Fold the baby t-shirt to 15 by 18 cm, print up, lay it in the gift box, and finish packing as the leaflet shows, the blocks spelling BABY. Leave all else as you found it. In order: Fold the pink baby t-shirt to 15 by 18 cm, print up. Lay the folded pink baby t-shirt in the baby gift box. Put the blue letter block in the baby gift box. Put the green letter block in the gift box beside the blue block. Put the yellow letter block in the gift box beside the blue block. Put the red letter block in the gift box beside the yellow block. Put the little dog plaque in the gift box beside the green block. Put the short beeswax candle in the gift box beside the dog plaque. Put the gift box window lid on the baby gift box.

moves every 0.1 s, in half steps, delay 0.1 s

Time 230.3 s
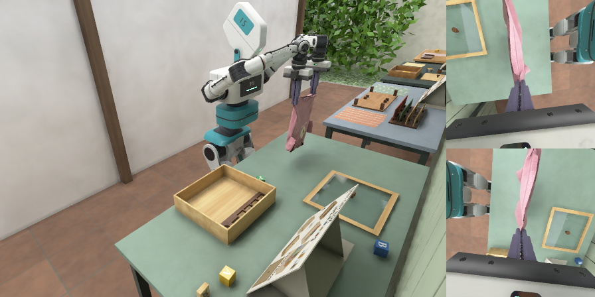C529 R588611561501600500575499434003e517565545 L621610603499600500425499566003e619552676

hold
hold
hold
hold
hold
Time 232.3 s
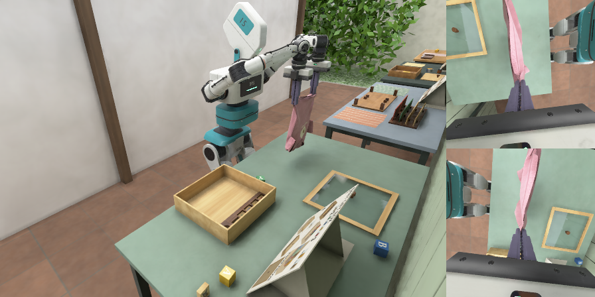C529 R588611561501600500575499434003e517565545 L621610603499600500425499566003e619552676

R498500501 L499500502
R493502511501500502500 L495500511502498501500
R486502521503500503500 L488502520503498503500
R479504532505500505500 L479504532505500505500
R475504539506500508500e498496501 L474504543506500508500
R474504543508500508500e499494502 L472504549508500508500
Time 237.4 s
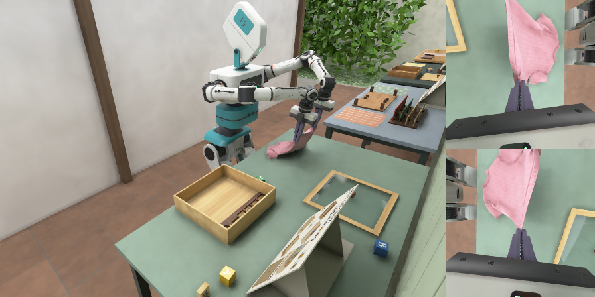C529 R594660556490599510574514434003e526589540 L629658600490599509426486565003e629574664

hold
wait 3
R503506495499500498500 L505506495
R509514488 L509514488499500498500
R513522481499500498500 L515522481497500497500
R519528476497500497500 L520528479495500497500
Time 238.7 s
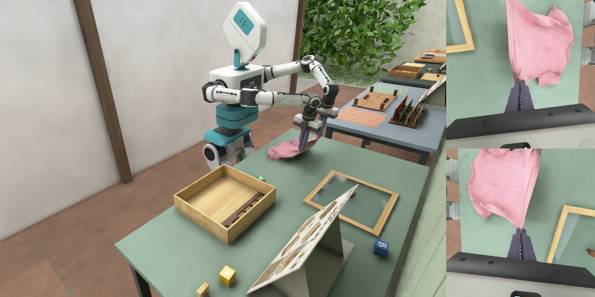C529 R601670547496600506575507434003e529594541 L636669591494600506425492566003e629582656

R520532479495500495500 L520532479495500497500e498516485
R518534480 L520534480497500497500
R518534480497500497500 L517534482497500495500
R519538482497500497500 L519538484497500495500
R521538483497500497500 L521538483495500497500
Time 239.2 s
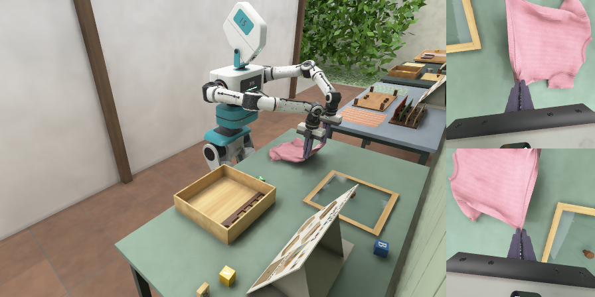C529 R607681541499600503575503434003e533600544 L642680585497600502425497566003e628589651

R521538485497500497500 L521538483495500497500e503538490
R519538484495500495500 L520538487497500495500
R516538486495500495500 L516538488497500495500
R516538488495500495500 L514536487495500495500
R513538489495500495500 L513538489495500495500
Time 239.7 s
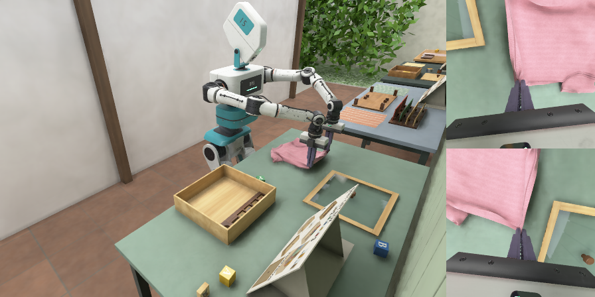C529 R612690538502600500575498434003e536607547 L646690581500600499425501566003e628598648

R510538492 L511538490495500495500
R510532494497500497500 L506532493
R505522495497500497500 L505522495499498498500
R503510497 L505512497499498498500
R501504498 L502504501
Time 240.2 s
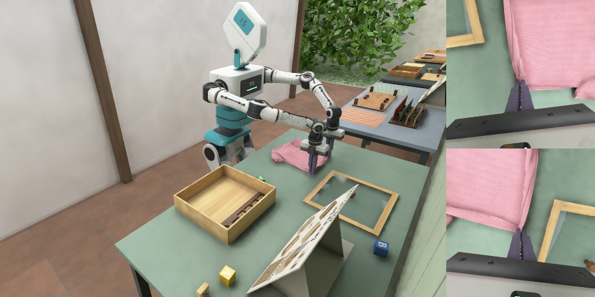C529 R614699536505600497575494434003e538612549 L649698579503600497425505566003e627603647

hold
hold
hold
R501500502500500500511 L499500498500500500514
R501500502500500500519 L499500496500500500519
R501500502 L499500498
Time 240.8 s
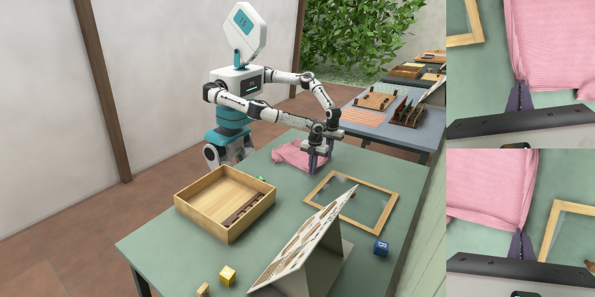C529 R615699536505600497575494434003e538612549 L649698579504600496425505566003e627603647

hold
hold
hold
hold
hold
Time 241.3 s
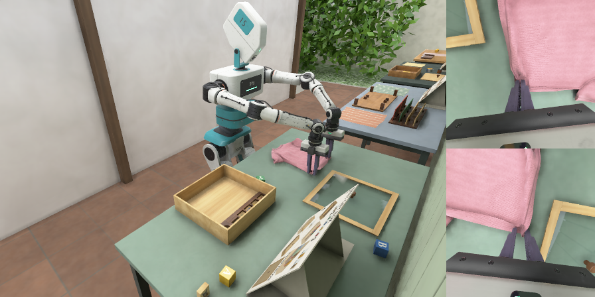C529 R615699536505600497575494434022e538612550 L649698579504600496425505566003e627603647

hold
hold
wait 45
R506498491 L510498494
R513492483500500500508 L518494488500500500508
R513478483 L516480488
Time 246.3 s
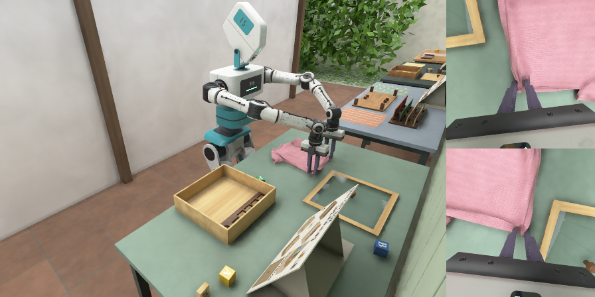C529 R616698535505600497575494434022e540613552 L650698578504600496425505566022e626604645

R512462487 L511464490
R508452492 L510454494
R504450499500502500518e497466495 L506454500500502500500e501468502
R495454509500512500500 L502458507500512500500
R487460519500522500500 L498466516502522501500
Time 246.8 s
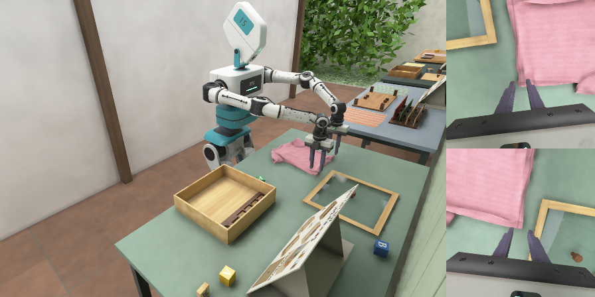C529 R618687532505600497573494432040e540606551 L653687576504600496426506567030e626598646

R480464528502528501500 L492474523504528501500
R480466530504532501500 L491478525502532501500
R479468532504532501500 L491480525501532502500
R479468534503532503500 L493478525501532502500
R477468531503532503500e484470490 L491478527504532501500
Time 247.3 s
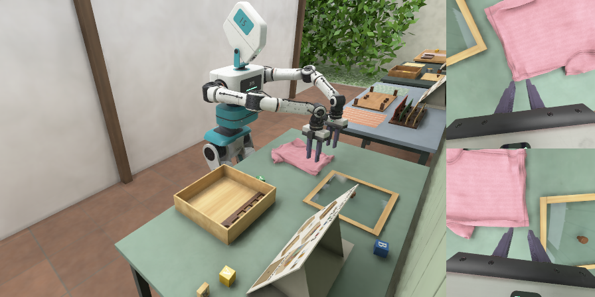C529 R612676541504600497549496413040e534598545 L651679583502600497451504587030e630592654

R477468531504532501500e482466489 L493478527504532501500
R477470533502532501500e484472490 L493478527501532502500
R479470534501532502500 L493476527501532502500
R479468534503532503500 L491476525504532501500e505482520
R481468532504530501500 L492480523504530501500e502480515
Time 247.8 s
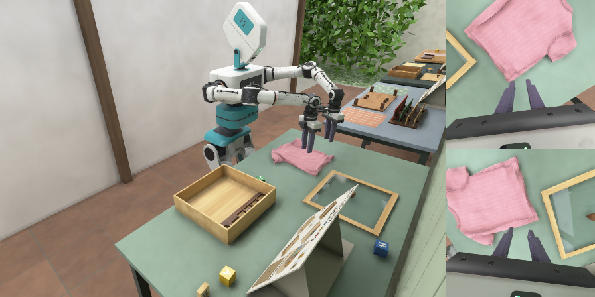C529 R606668549503600498522497403040e529590542 L650674590500600499477501597030e633588661

R484474527504524501500 L493482519502524501500
R488482520501518502500 L496488514501518502500
R493492511501510502500 L498494506
L499500502500502500500
R500500500
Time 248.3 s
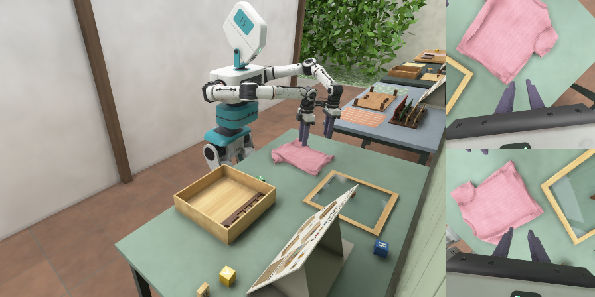C529 R602663554501600499505499400040e528587542 L649670594499600500494500600030e633586664

hold
B501500500
B509500500
B522500500
B530500500
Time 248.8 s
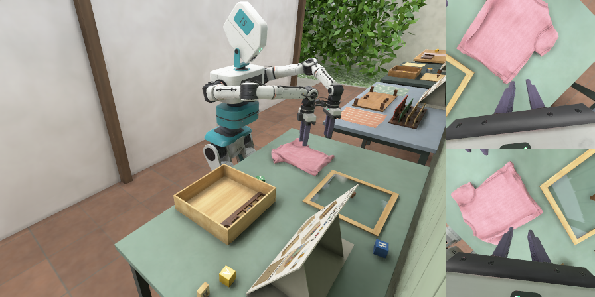C529 R605663551502600499505499400040e531587539 L652670591500600500494500600030e637586661

B527500500
B513500500
L495494503
hold
hold
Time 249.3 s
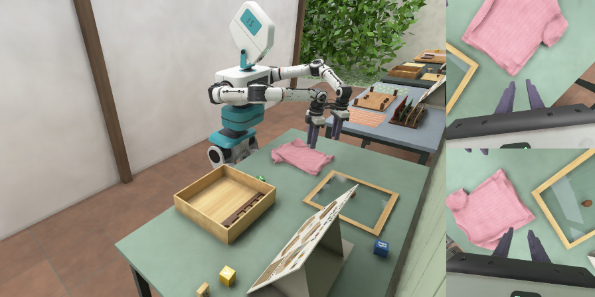C529 R610663547501600500505499400040e536587534 L657670586500600500494500600030e642586656

hold
hold
hold
hold
hold
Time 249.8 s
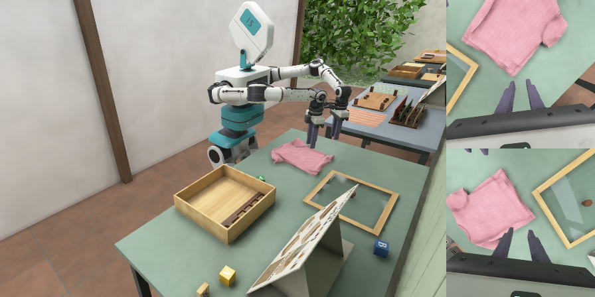C529 R611663546501600500505499400040e536587534 L657670586500600500494500600030e642586657

R500504500 L500504500
R500516500e500518500 L500516500e500518500
R500534500e500536500 L500534500e500534500
R500548500e500544500 L500546500e500544500
R500552500e500546500 L500550500e500546500
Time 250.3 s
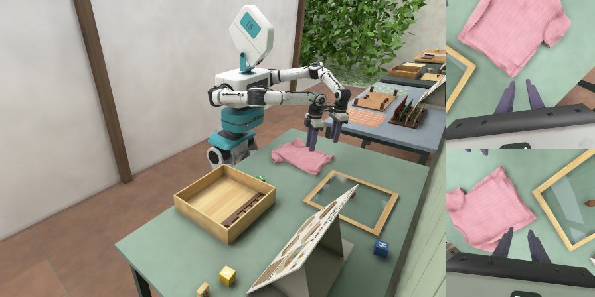C529 R611670546501600500505499400040e536593534 L657677586500600500494500600030e642592657

R500548500e500546500 L500550500e501548498
R500544500e500544500 L500544500e500544500
R500534500e500538500 L500534500e499538502
R500518500e500524500 L500518500e499524502
hold
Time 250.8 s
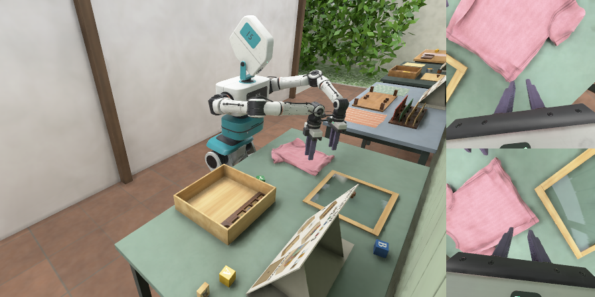C529 R611681546501600500505500400040e536604534 L657688586500600500494500600030e642603657

hold
hold
hold
hold
L499500496 B500500501
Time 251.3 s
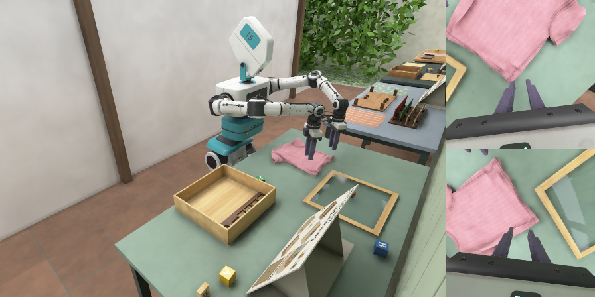C529 R611681546501600500505499400040e536604534 L657687586500600500494500600030e642603657

R503500503 L498500493500502500500 B500500505
R506500508500498500500 L496500493 B500500510
R511500511500496500500 L494500490500502500500 B500500514
R511500511500496500500 L493500486500504500500 B500500516
R508500508 L491502479500504500500 B500500518
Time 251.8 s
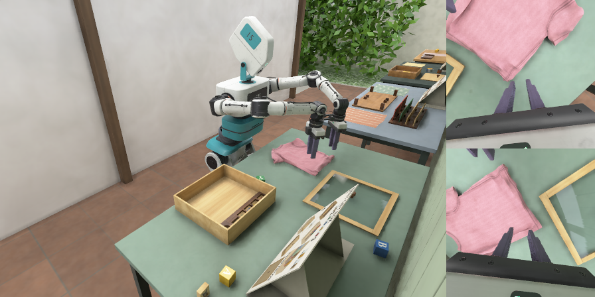C529 R617681552501600500511500401040e543605537 L658687589500600500493500600030e641604659

R507502506500498500500 L488502474500506500500 B500500519
R505502505 L486500474500506500500 B500500518
R501500502 L487500472500506500500 B500500516
R497500497 L487500472500506500500 B500500513
R494500492500502500500 L488500474500506500500 B500500510
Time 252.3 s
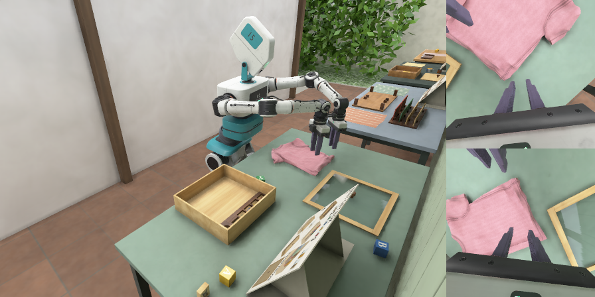C529 R623681560501600500519500402040e550605539 L659687590499600500492500600030e637605659

R493500488500504500500 L492500477
R491500487 L493500481500504500500
R489500489500502500500 L492500483
R492500492 L496500491
R497500497500502500500 L499500496
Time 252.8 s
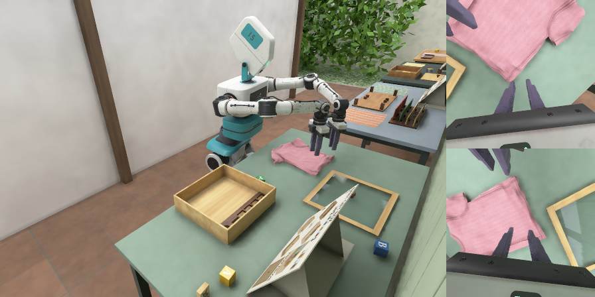C529 R622681557501600500517499401040e549605537 L657687586499600500494500600030e636607656

R500500500
hold
hold
R500500500 L500500500
Re501508498
Re502524494
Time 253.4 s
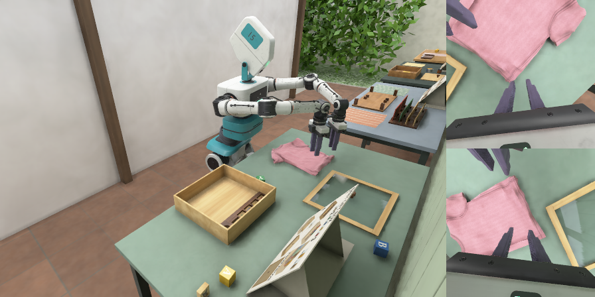C529 R622681557501600500517499401040e549605537 L657687586499600500494500600030e636607656

Re500534492
Re498540491
R499500502500502500500e500540494 L500500500500500500505
R499500512500508500500 L500500500500504500500
R499502527500514500500 L498500499500510500500
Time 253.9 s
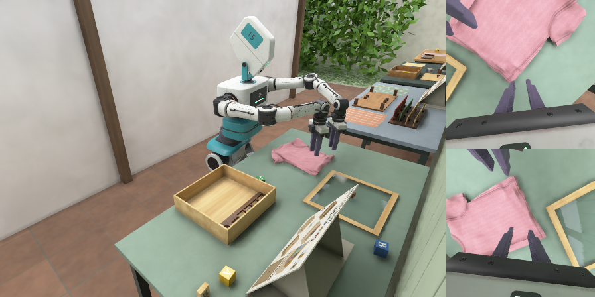C529 R621681558501600500514500401040e549614535 L657687586499600500495500600035e636606656

R499500543500522500500 L496500501500514500497
R498498555500530500500 L496500501500518500500
R498498562500532500500 L496500501500520500500
R498498560500532500500 L494500500500520500500
R498498560500532500500 L494500500500520500500
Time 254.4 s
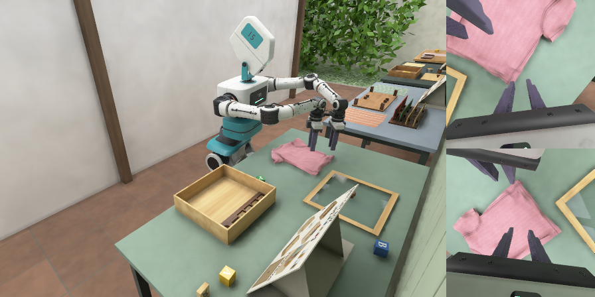C529 R621681573501600499487499401040e553614539 L656687586500600500512500599032e636607656

R500500560500532500500 L494500498500522500500
R500500560500532500500e521490529 L494500498500522500500
R498498560502532501500 L492502500500520500500
R496498561502532501500 L492500500500518500500
R498500560500532500500 L492500500500520500500e499494502
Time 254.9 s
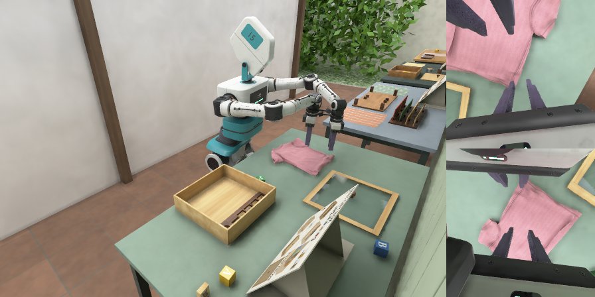C529 R619680591501600499454499411040e559612547 L654687585500600501533499594032e636607657

R500502562500532500500 L492502500500520500500e499494502
R504504563500532500500 L494502500500520500500e501500504
R510508563501532498500 L494504500500524500500
R514514564502530499500 L494506498500526500500
R518520563502528501500 L492506498500528500500
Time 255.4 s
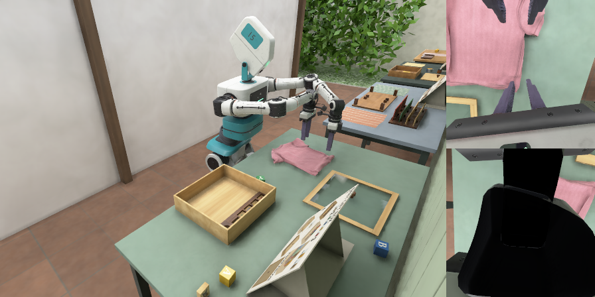C529 R621683609500600499429499429040e566613558 L652688585500600501554499584032e636608657

R523524560500526500500 L490508499500528500500
R520522549500522500500 L491508502500522500500
R515514535501516498500 L494506500500514500500
R507506519501508498500 L496502499500508500500
hold
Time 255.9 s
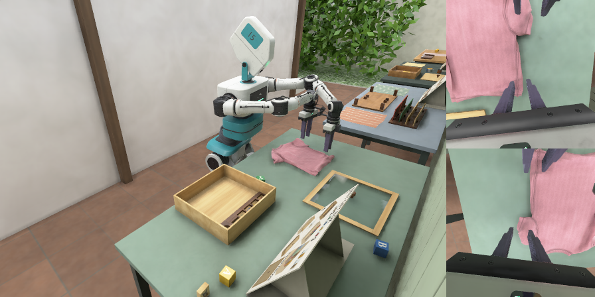C529 R625687619500600498419499441040e570616570 L651690585500600501567499575032e637609657

hold
hold
R502506501500500500494 L502506501e498494499
R504512501 L501512502
R504516501 L499516502499498502500
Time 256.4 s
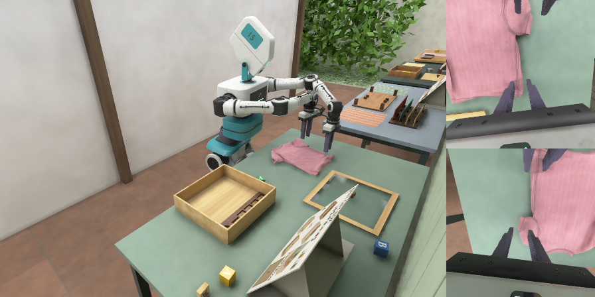C529 R625688619500600499419499441040e570616571 L651691585500600501567499575032e637608657

R504520499501500498504 L501520502
R504528499 L501520502
R502532501 L499518502
R499532502 L500518500
R499530502 L500516500
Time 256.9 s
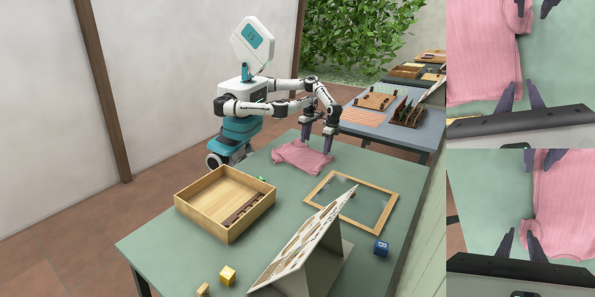C529 R626696619501600499419500441034e570621571 L651696585499600500566500575032e637611657

R500524500 L498512499
R500516500 L498508499
R501508498 L500504500
hold
hold
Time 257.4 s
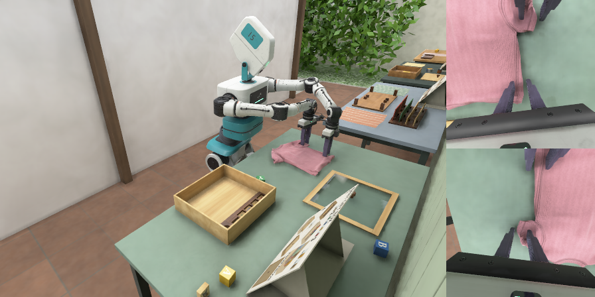C529 R626699619501600499419500441034e570623571 L651698585500600500566500575032e637612657

hold
hold
hold
R500502500 L500502500
R500504500 L500504500
R500504500500500500491 L500506500500500500493
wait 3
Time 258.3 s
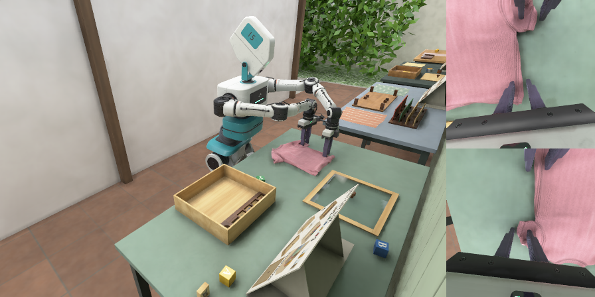C529 R626700619501600499419500441025e570623571 L651699585500600500566500575025e637613657

R502504501500500500490 L500502500500500500492
R501504502500500500490
R499504502
R499506502 L500504500
L500506500
hold
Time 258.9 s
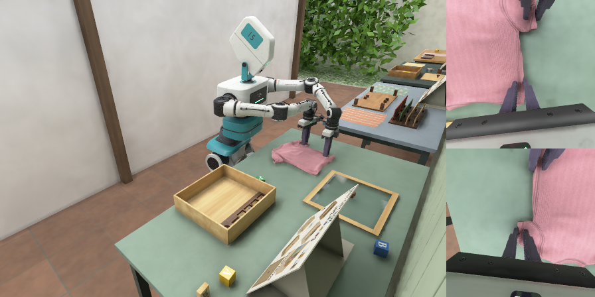C529 R626700619501600498419500441015e571623571 L651699585500600500566500575017e637613657

R500506500502500501504 L502506501
L501508502
R501506502500500500500
hold
R500506500500500500496
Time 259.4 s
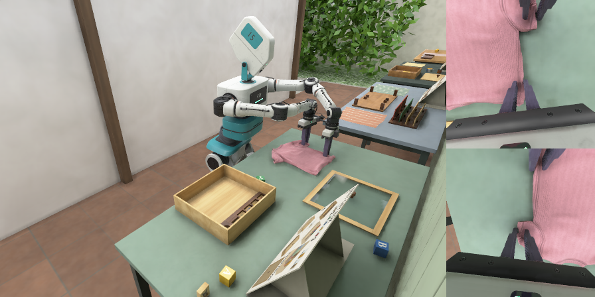C529 R626700619501600499419500441019e571623571 L651699585499600500566501575018e637613657

hold
hold
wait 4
R499508502500500500504
hold
R501506502
